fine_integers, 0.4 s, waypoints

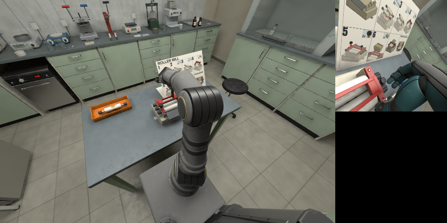R 466 -197 158, -1 2 -100, 35 -94 -2, 40, tips 13 13 104, 17 65 105, 3 66 105. Base. Head -29 50. Camera 7 121 642, 56 -32 -76, -49 -87 0
46558,-19671,15805,-30738,-5558,170,4031,1282,1285,10428,1736,6540,10520,294,6611,10498,0,0,0,-5109,8689

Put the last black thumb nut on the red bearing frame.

47234,-26147,14921,-26706,-16321,0,3991,1211,1233,10426,1726,6521,10521,295,6618,10494,2,5,5,-5096,8678
